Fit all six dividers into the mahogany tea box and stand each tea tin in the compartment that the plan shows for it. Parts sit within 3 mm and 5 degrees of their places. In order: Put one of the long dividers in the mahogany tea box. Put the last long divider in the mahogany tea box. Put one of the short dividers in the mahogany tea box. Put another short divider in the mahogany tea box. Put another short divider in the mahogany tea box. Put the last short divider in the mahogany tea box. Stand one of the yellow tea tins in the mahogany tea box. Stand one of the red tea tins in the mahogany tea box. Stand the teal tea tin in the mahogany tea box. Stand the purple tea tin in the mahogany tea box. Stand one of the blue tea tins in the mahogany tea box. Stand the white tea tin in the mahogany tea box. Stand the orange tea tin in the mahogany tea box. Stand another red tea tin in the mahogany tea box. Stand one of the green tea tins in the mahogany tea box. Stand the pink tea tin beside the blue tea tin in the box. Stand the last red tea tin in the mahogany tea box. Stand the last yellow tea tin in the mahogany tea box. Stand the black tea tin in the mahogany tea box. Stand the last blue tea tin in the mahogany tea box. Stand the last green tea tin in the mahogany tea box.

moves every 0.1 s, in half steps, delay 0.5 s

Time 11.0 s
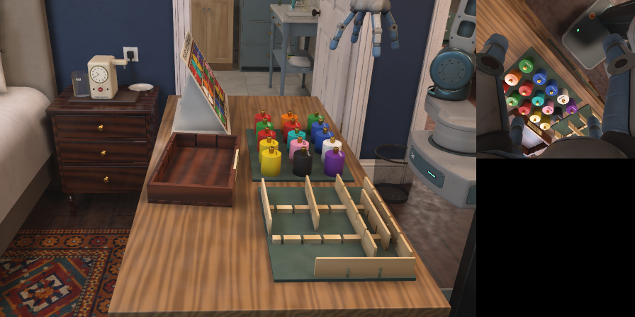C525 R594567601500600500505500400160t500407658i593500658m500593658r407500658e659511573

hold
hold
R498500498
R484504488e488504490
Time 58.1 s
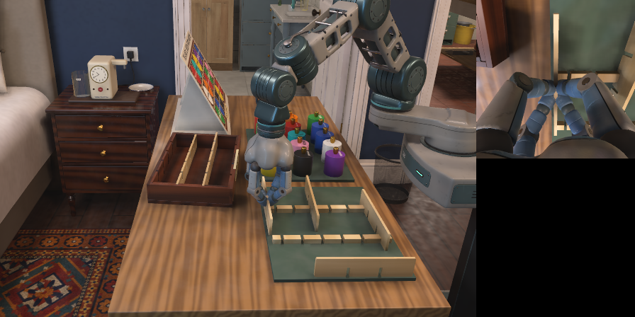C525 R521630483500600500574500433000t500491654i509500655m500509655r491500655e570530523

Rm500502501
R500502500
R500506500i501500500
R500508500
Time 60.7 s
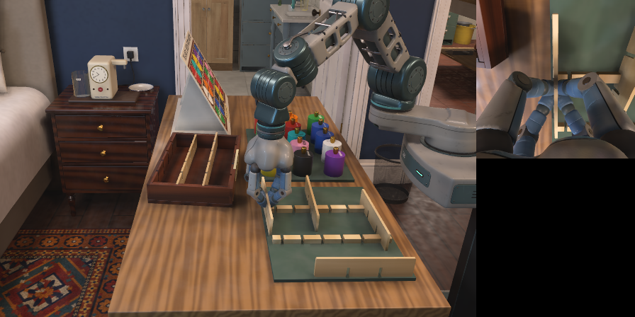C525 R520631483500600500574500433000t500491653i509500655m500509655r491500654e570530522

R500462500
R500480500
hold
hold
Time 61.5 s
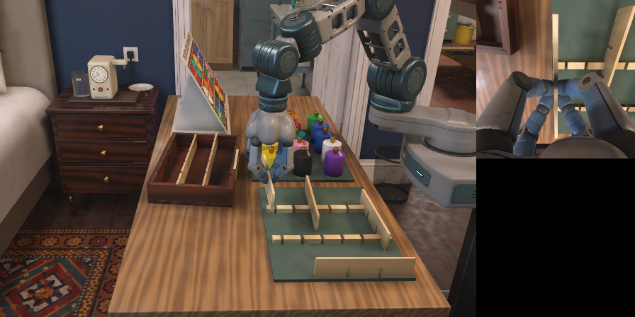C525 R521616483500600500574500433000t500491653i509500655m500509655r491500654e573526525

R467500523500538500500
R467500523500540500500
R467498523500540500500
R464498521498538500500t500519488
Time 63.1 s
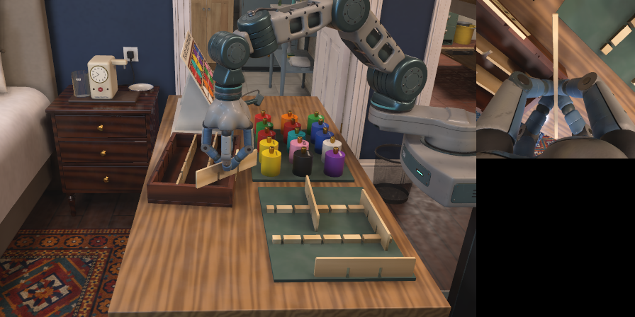C525 R495616499501600498485499401000t500491653i509500655m500509655r491500654e559534529

R467498523498538502500
R467498523500538500500m500464468
R466500521500538500500
R468502519500534500500
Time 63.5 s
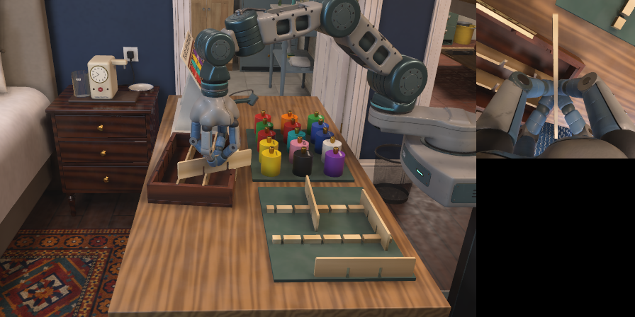C525 R489616503501600498460499408000t500491653i509500655m500509655r491500654e554537529

R478510515500524500500
R486516508500514500500
R494518502500506502500
R498516502
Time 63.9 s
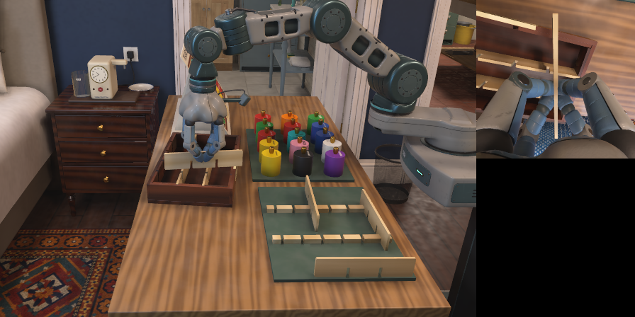C525 R481616508500600498436498423000t500491653i509500655m500509655r491500654e550541530

hold
R500502500500500500500
hold
hold
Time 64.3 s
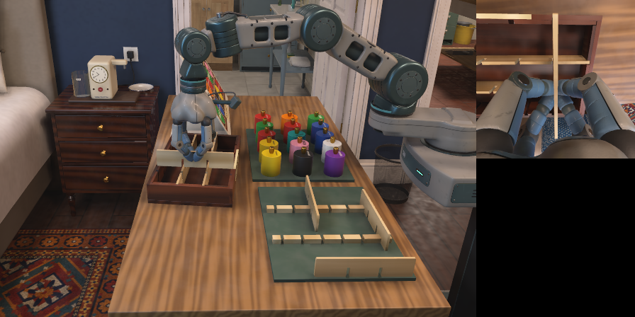C525 R477619511499600497424498435000t500491653i509500655m500509655r491500654e547545529

hold
R502494508
R502488518498500500500
R505482530
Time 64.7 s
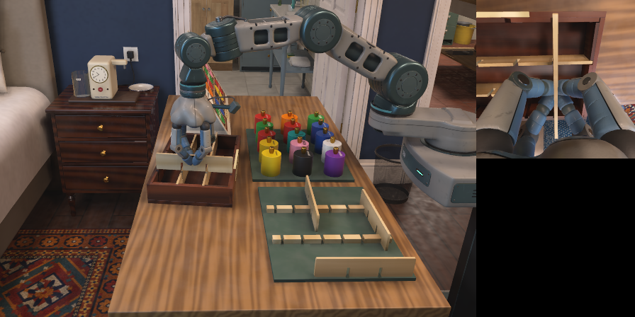C525 R477620511499600498424498435000t500491653i509500655m500509655r491500654e547545530

R509482542498502498500t500518489i464500469
R511486554498500498500
R514494566
R514496574
R516498576
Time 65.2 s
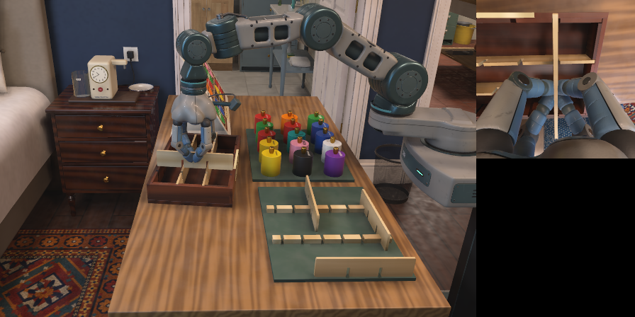C525 R478618514499600497424497435000t500491653i509500655m500509655r491500654e548543532

R516498574m500463467
R516500574
R516500576
R514498576
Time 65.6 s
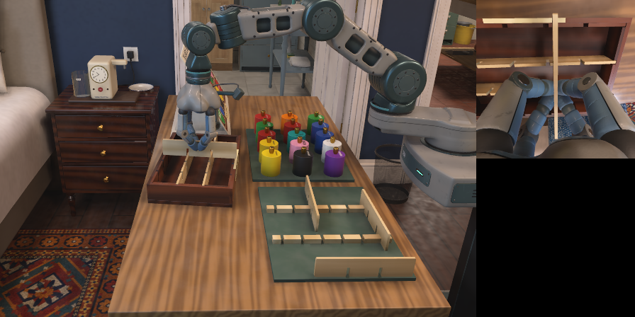C525 R481616529500600496424497435000t500491653i509500655m500509655r491500654e551538541

R516498576
R514500570
R511504556
R507510542
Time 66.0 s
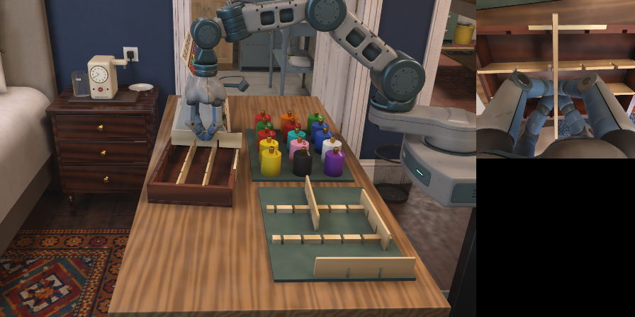C525 R484616543500600496424497435000t500491653i509500655m500509655r491500654e554535550

R505510526
R502508514
R500504506
hold
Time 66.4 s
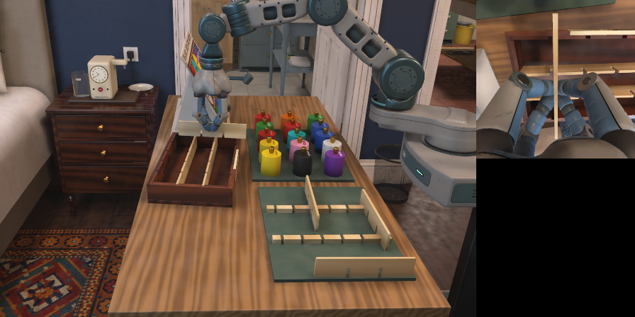C525 R487616558500600496424497435000t500491653i509500655m500509655r491500654e557534558

hold
R500500498
R500500498
hold
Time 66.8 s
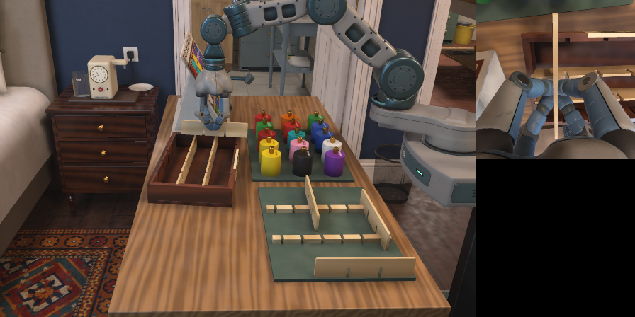C525 R487618562500600496424497435000t500491653i509500655m500509655r491500654e557534560

R500502500
R502504500
R502506500
R500506500
R500508500
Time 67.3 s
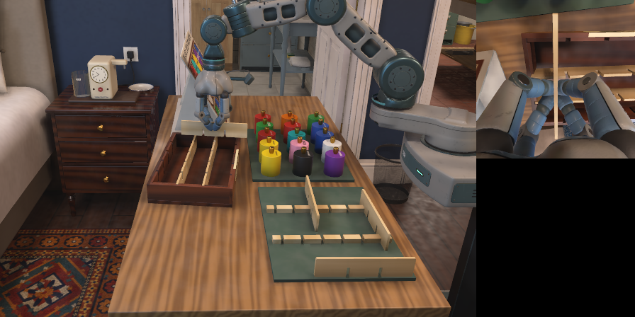C525 R487618562500600496424497435000t500491653i509500655m500509655r491500654e557534560

R500508500
R500508500e502506506
R500508500
R500508502
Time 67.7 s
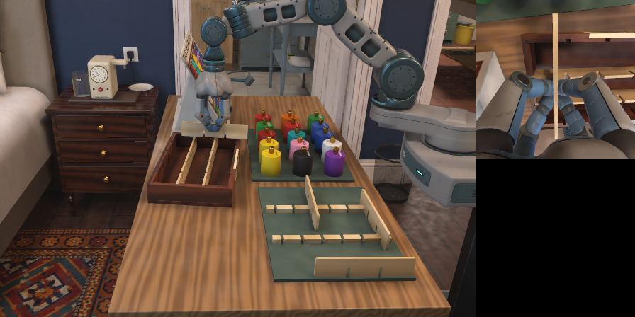C525 R487619562500600496424497435000t500491653i509500655m500509655r491500654e557535560

R500506500
R500504500t500517489i464500468m500463466
hold
R500504500
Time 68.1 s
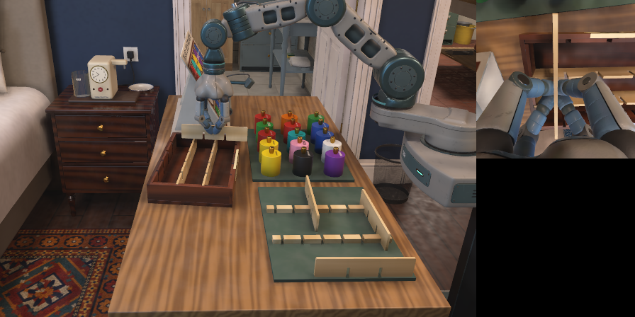C525 R487621562500600496424497435000t500491653i509500655m500509655r491500654e556536561

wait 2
R500500500
R500496500
R496494498
R492492494
R486496488
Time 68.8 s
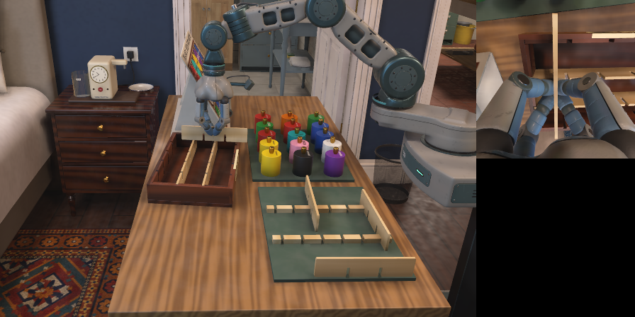C525 R487621562500600496424497435000t500490653i509500654m500509655r491500654e556536561

R478498485500500502500
R476500485
R476502485
R482504486
R488504492
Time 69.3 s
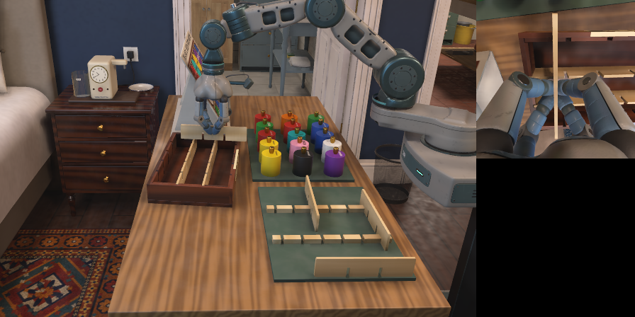C525 R486620561500600496424497435000t500490653i509500654m500509655r491500654e555537560

R494502498
hold
hold
Rt500517490
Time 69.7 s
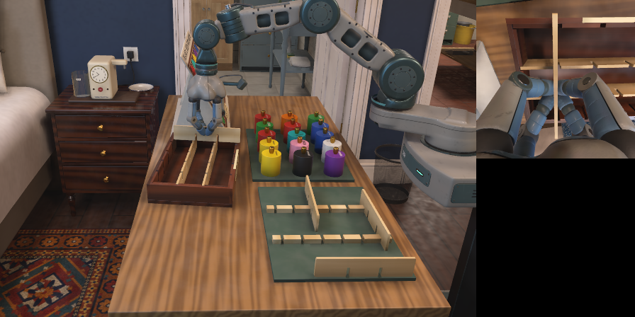C525 R481621558499600496424497435000t500490653i509500654m500509655r491500654e552540557

hold
hold
R500502500
R500506498
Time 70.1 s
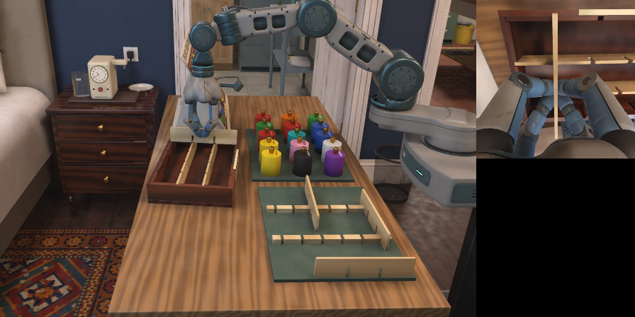C525 R480621557499600496424497435000t500490654i509500654m500509655r491500654e551541557

R500510498
R500510500
R500510500
R500512500
R500500500
R500494500
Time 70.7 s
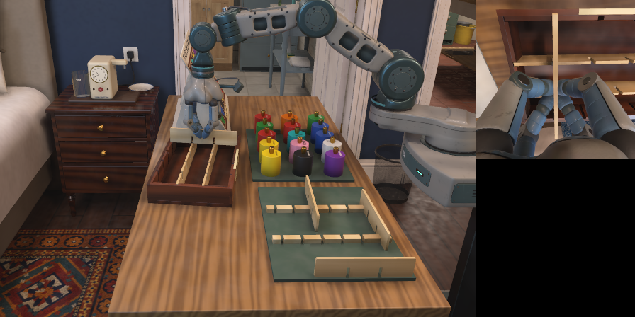C525 R480622557499600496424497435000t500490654i509500654m500509655r491500654e551542557

hold
hold
hold
hold
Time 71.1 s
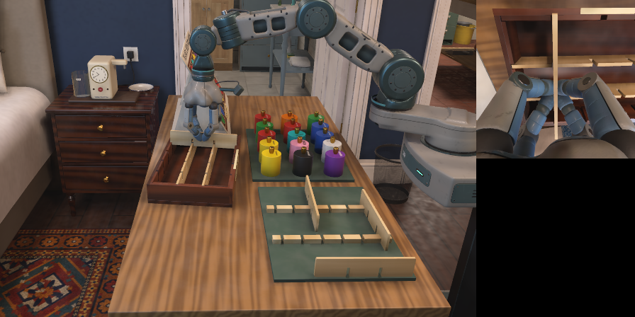C525 R480624557499600496424497435000t500490654i509500654m500509655r491500654e551542557

hold
R500502500
R500506500
R500510500
R500510500
R500510500
R500510500
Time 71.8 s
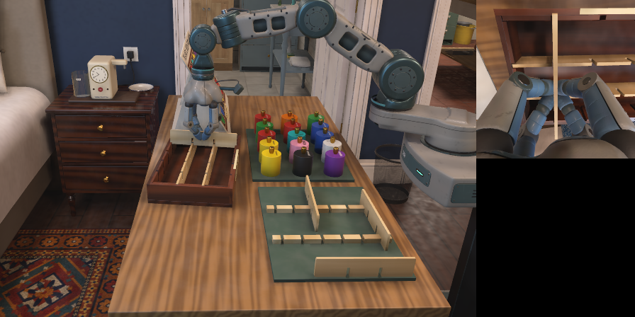C525 R480623557499600496424497435000t500490654i509500654m500509655r491500654e551542557

R500510500
R500510500
R500508500
R500508500
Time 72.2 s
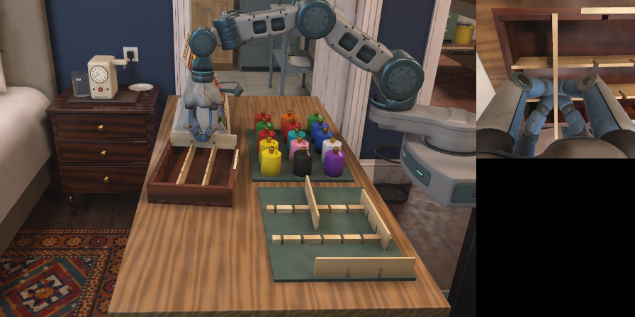C525 R480625557499600496424497435000t500490654i509500654m500509655r491500654e550542557

R500510500
R500510500
R500510500
R500510500
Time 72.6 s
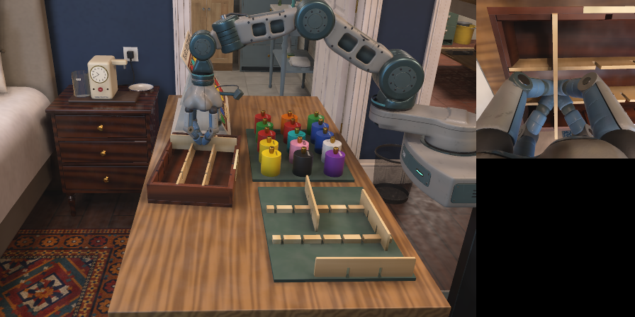C525 R480627557499600496424497435000t500490654i509500654m500509655r491500654e550543557

R500510500
R500510500
R500510500
R500510498
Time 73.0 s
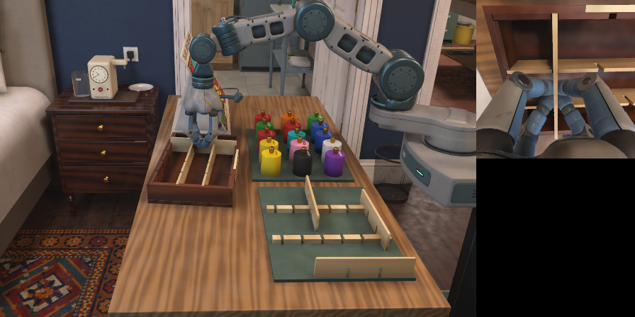C525 R480629557499600496424497435000t500490654i509500654m500509655r491500654e549544557

hold
hold
R498500500500500500500
hold
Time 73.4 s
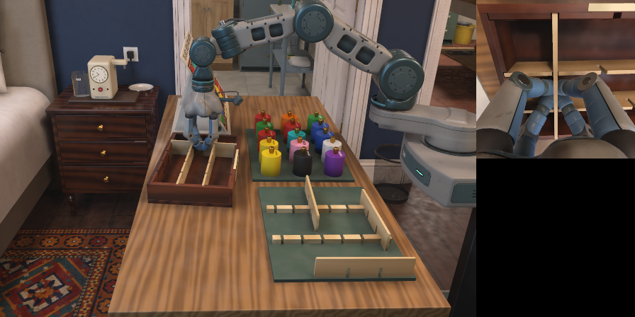C525 R480632557499600496424497435000t500490654i509500654m500509655r491500654e549545557

hold
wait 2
R500500500
hold
hold
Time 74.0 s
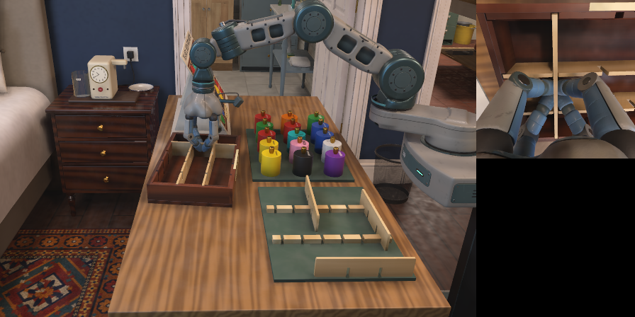C525 R480632557499600496424497435000t500490654i509500654m500509655r491500654e549545557

hold
Rt500510495i476500483m500475482r522500485
Rt500502499i496500498m500495498r504500498
Rt500498500i502500500m500502500r498500500
Rt500497500i503500500m500503500r497500500
hold
Ri500500499
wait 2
R498500500
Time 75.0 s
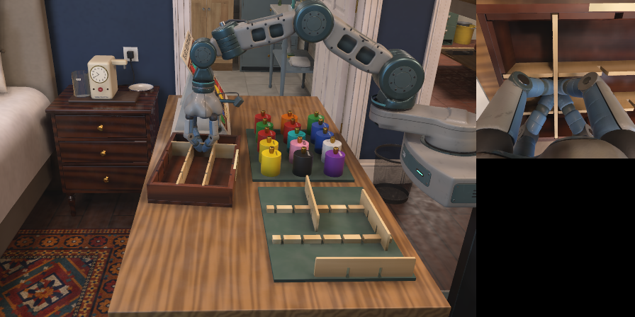C525 R480632557499600496424497435005t500488654i512500655m500512656r489500655e549544557

R498494500i498500499
R498486498498500498500
R502472496498498498500m500500499r499500500
R512464488500494500500
R531460469500484500500t500501499i498500499m500499499
R547462451500472500500r502500499
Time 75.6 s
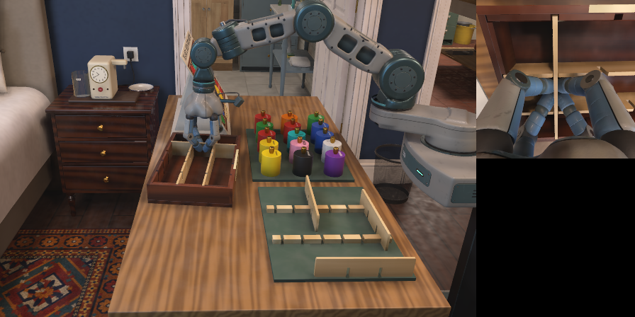C525 R480631557499600496424497435007t500487654i513500655m500513655r488500654e549544557

R556466439500466500500t500503498r505500498
R551478445502468500500t500503499r507500497
R529490465500482498500t500500501i502500501m500502501r504500498
R510498492500494498500t500497502i505500502m500504502r497500501
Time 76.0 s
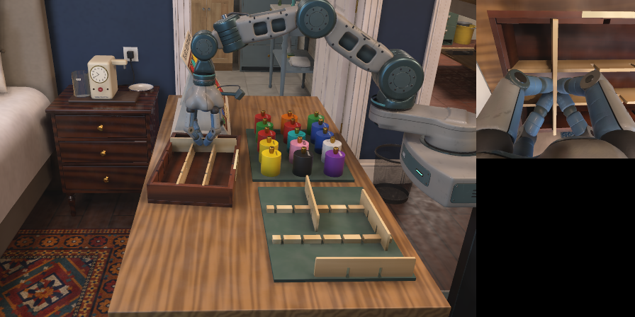C525 R483625555499600496427496432010t500485655i513500655m500514655r483500656e552539556

Rt500495503i506500502m500505502r495500502
Rt500495503i505500502m500505502r495500503
R508500492500494500500r496500502
R527498471500480500500t500498501i502500501
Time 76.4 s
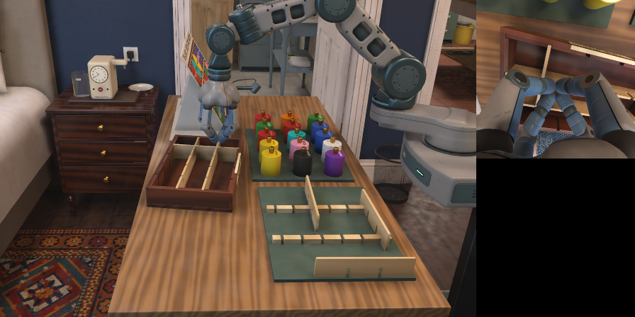C525 R492620544499600496442497418007t500487654i512500654m500513655r487500654e560531552

R545496455500468500500
R551494447500464500500t500499500
R551496447500464500500
R551496447500464500500
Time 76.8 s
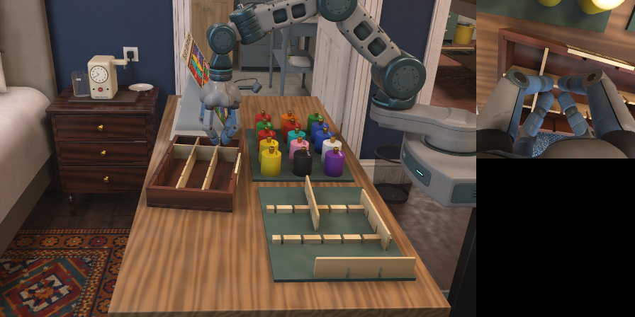C525 R493620543500600496446497416018t500482657i518500657m500518657r482500657e560530552

R551496447500464500500t500499500i501500500m500501500r499500500
R549496449500464500500
R551498449502462500500
R553498447502462500500
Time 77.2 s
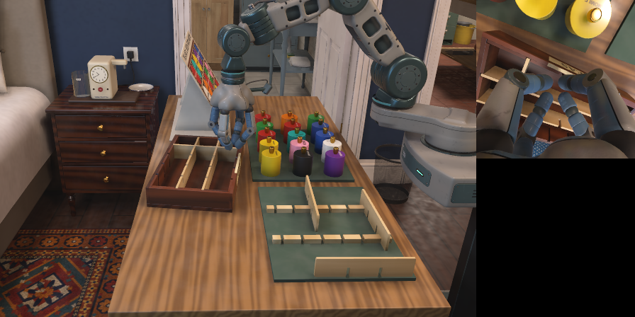C525 R504619532500600497469497405019t500481657i519500657m500519657r481500657e567525549

R555496447500462500500
R553496449500462498500
R551496449500462498500
R549496447500464500500
